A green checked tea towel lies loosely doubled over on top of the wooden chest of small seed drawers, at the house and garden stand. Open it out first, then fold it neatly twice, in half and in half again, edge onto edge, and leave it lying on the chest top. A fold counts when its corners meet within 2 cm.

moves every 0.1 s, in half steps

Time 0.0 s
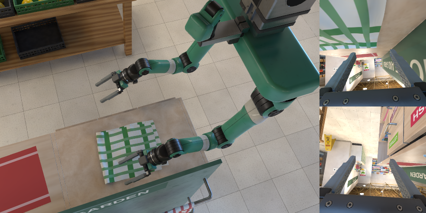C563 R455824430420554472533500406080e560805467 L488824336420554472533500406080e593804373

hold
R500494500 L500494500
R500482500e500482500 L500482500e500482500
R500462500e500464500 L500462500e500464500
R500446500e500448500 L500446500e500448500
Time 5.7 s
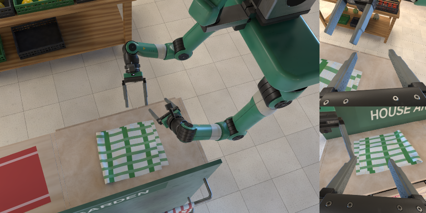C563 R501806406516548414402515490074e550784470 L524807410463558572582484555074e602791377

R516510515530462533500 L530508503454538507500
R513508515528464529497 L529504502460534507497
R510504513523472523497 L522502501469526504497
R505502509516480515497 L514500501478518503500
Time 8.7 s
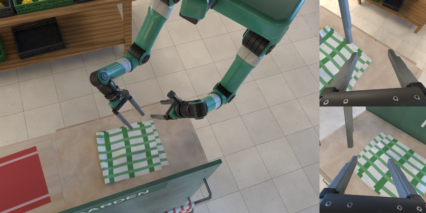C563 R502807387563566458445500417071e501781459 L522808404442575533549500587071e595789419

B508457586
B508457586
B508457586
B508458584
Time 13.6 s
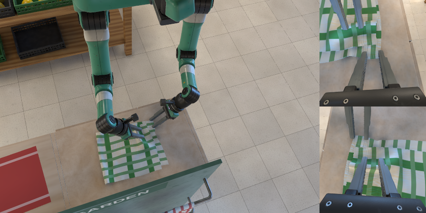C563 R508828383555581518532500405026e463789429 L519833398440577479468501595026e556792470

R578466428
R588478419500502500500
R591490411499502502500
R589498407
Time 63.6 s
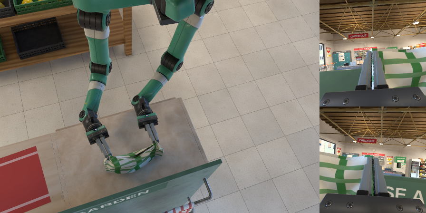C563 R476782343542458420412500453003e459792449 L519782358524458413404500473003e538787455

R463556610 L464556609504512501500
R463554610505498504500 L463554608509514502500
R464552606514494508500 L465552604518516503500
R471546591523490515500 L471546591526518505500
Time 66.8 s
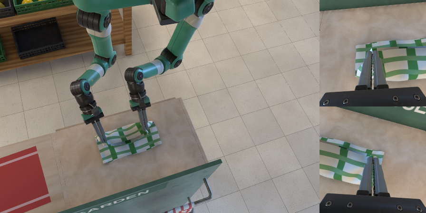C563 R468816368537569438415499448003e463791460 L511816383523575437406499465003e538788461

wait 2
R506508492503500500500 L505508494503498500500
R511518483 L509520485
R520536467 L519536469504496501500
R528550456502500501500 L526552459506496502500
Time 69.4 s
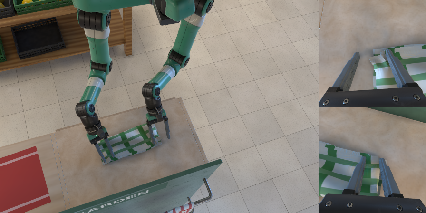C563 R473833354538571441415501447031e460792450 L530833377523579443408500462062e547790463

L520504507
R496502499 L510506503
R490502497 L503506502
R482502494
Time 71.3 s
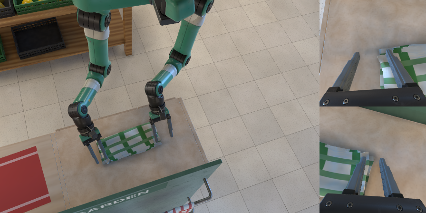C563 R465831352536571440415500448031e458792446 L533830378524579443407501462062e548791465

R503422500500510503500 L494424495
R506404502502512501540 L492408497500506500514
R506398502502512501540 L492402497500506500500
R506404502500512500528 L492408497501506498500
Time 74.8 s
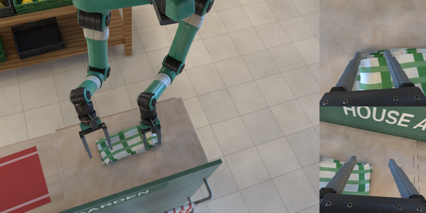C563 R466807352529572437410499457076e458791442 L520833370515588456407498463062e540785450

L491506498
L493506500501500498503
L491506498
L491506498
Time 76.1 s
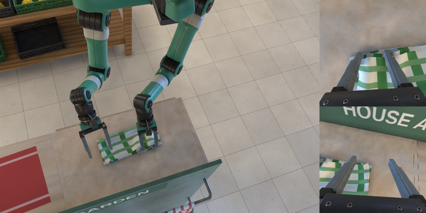C563 R466807352529572437410499457076e458791442 L517833368516588456404503471048e537783447

L486504495499506504490
L488504496499504504490
L490504497499502504490
L490504497500502503490
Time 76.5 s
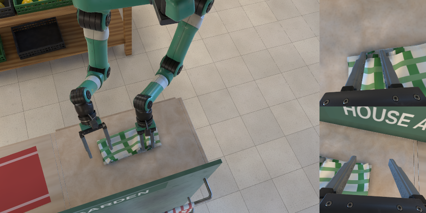C563 R466807352529572437410499457076e458791442 L515833367513588455404500473028e537783447

L490502500
L491502498
L493502500
hold
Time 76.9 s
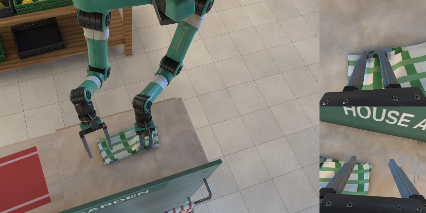C563 R466807352529572437410499457076e458791442 L513833367512589455404500473028e537782446

hold
L499502502500500500503
hold
hold
L500502500501500498497
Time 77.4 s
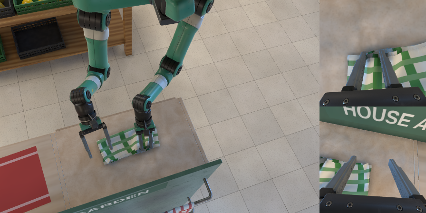C563 R466807352529572437410499457076e458791442 L513833367512588455404500473031e537782446

hold
hold
L500502500500500500500
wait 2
L502498501500500500490
L500496500498498499490
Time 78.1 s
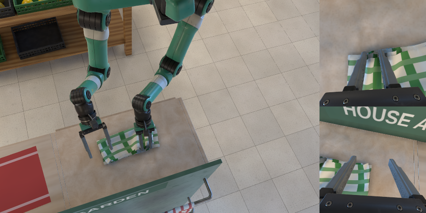C563 R466807352529572437410499457076e458791442 L513833367512589455404500473028e536782446

L498494499498498499490
L494494498
L492494497500500500491
L490496497500500500491
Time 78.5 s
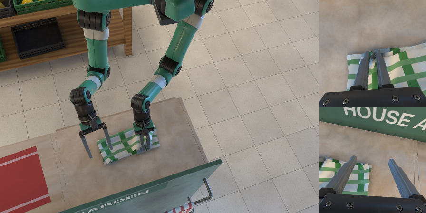C563 R466807352529572437410499457076e458791442 L512832367513588455404500473008e536782446

L490498497500500500493
L491498498
L494496498
L496496499
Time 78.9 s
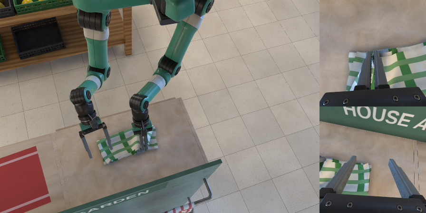C563 R466807352529572437410499457076e458791442 L511832366513588455404500472005e535781445

L498492499
L502488501
L508480503
L512478504
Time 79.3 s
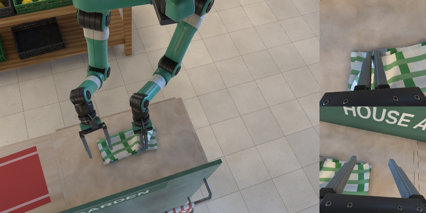C563 R466807352529572437410499457076e458791442 L511829367513588455404500473005e535781445

L514478505
L512482504
L510488503
hold
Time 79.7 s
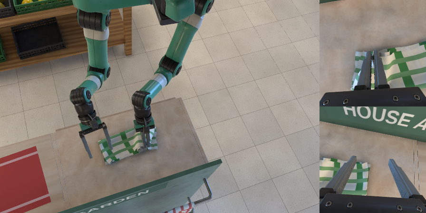C563 R466807352529572437410499457076e458791442 L513827367513588455404500473005e536782446

hold
hold
hold
L497508500500496500500
L496516502502494501500
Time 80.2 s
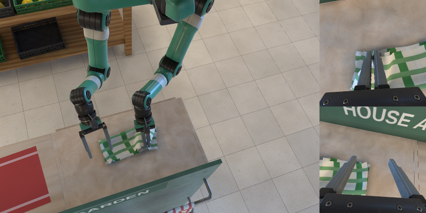C563 R466807352529572437410499457076e458791442 L513827367513588455404500471005e536782446

L494524501
L493528500
L493530500
L496528499500500500509
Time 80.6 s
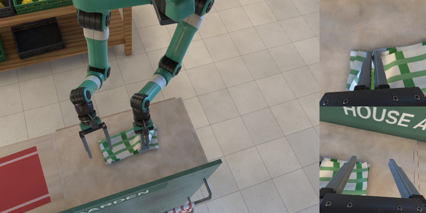C563 R466807352529572437410499457076e458791442 L512832367514589456405500470005e535782445

L500520500
L504510501500500500521
L508504503
L512504504500500500512
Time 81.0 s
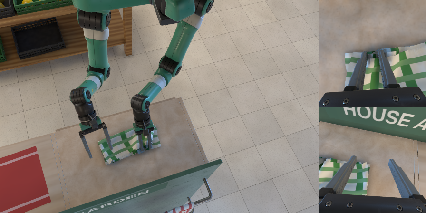C563 R466807352529572437410499457076e458791442 L513833367514588455405500470033e536782446

L515504507
L518504506500500500513
L520504507
L518504506
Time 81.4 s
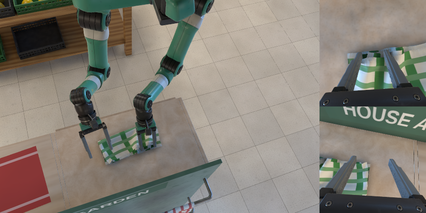C563 R466807352529572437410499457076e458791442 L515833368513588455405499470050e537783447

L518504506
L517504508
hold
hold
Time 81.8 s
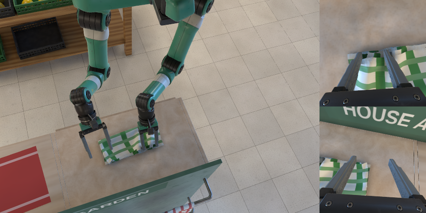C563 R466807352529572437410499457076e458791442 L517833369513588455405499470050e539784448

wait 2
R507508500500500500488 L506504502502498497500
R513520500503500500460 L508504503
R524544501504502501460
R533564500504502501460
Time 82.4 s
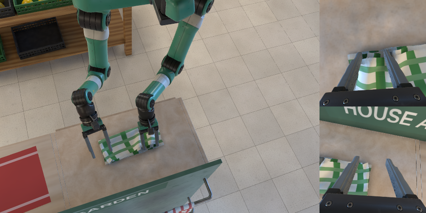C563 R468809352529573438410499457055e458792443 L518833369514588455405500469051e539784448

R534586501506502502460
R526594499506502502460
R516590499506502502500
R507576500504502501500
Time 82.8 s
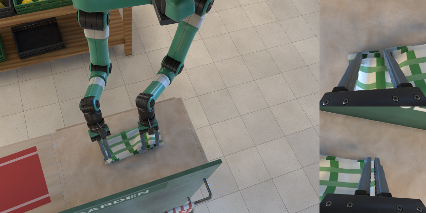C563 R473824351528575440409500458000e459792447 L518833369514588455405500469051e539784448

R504556501
R499538502
R497524500
R493514500
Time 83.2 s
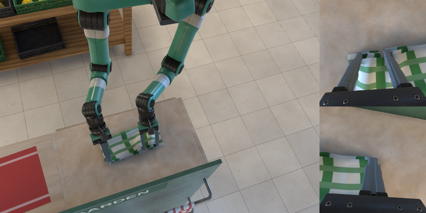C563 R473832351527576441409500458000e460792448 L518833369514588455405500469051e539784448

R491508498
R487504497
R485502496
R482502497
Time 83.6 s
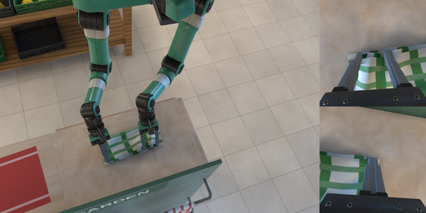C563 R471833351528575440409500458000e459792448 L518833369514588455405500469051e539784448

R487504497502500501500
L503502502
L503492502
L502478501500498497519
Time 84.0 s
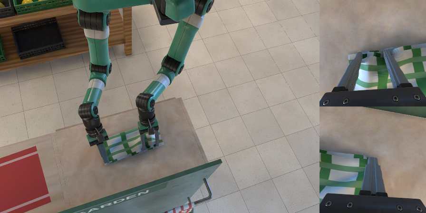C563 R470833351528576441409500458000e459792447 L518833369515588456405500469050e539784448

L490460500495494496500
L475450496491492495523
L454460495491492495500
L442474491492494497500
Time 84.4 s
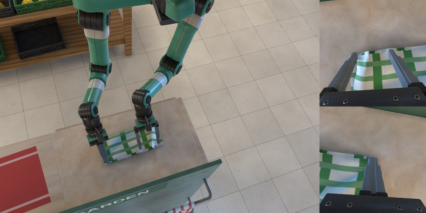C563 R470833351527576441409500458000e459792447 L515826369518586453406501466073e536783447

L445490493
L458496496
L477500497
L488500499
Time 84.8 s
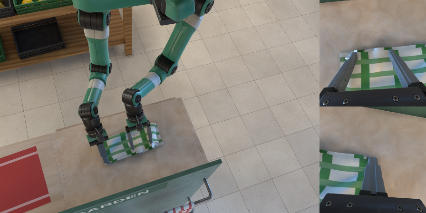C563 R470833351527576441409500458000e459792447 L507825368520585452407501464073e531780445

hold
hold
hold
L512500501498500499489
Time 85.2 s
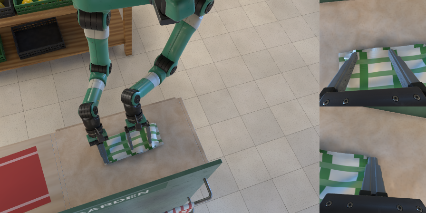C563 R470833351527576441409500458000e459792447 L507825367519585452407501464073e530780445

L526502502497500500460
L548506504497502500460
L560510503499502502467
L558522504499502502500
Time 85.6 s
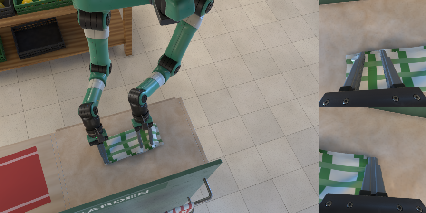C563 R470833351527576441409500458000e459792447 L514826368519585451406500465033e535782447

L545532504499502502494
L525534504
L510528503
L504518501
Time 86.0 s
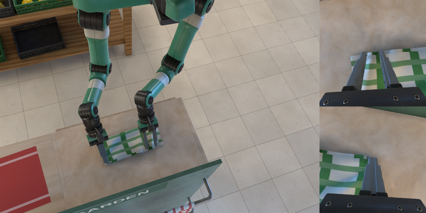C563 R470833351527576441409500458000e459792447 L519831368518585450406500466030e539785450

hold
hold
L499500502500500500490
hold
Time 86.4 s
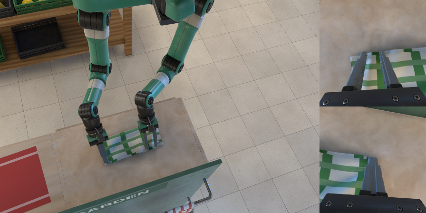C563 R470833351527576441409500458000e459792447 L519832368518585450406500466027e539785450

L497500500
L498502499500500500497
L498500499500500500490
hold
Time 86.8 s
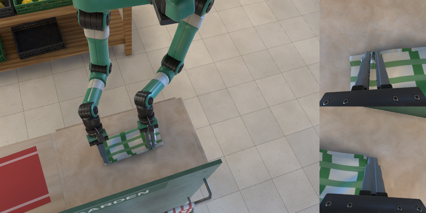C563 R470833351527576441409500458000e459792447 L519832368518585450406500466010e539785450

L500498500500500500495
L497500500500500500495
hold
L497500500
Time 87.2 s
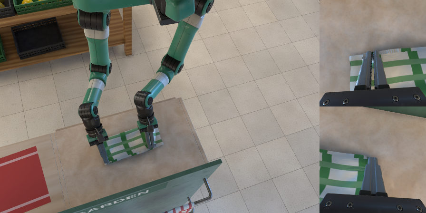C563 R470833351527576441409500458000e459792447 L518832368518585450406499466005e539785450

L500498500
L498492499500500500490
L498486499
L496480499
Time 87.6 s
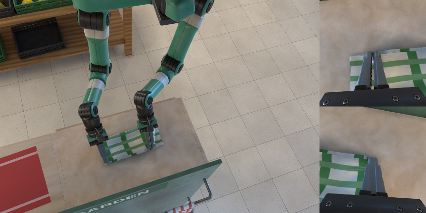C563 R470833351527576441409500458000e459792447 L518830368518585450406499466004e538785450

L496476499
L496476499
L496480499
L496486499
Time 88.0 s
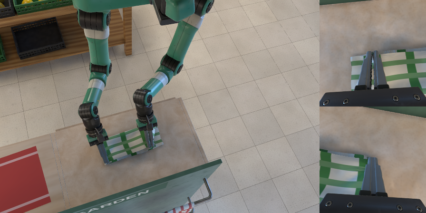C563 R470833351527576441409500458000e459792447 L517827368518585450406499466004e538784449

hold
hold
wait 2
L496504499
L491508498501500498500
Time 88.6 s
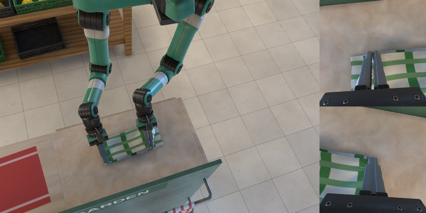C563 R470833351527576441409500458000e459792447 L517826368518585450406500466004e537784449

L484512495
L476514495
L473518492
L472520494
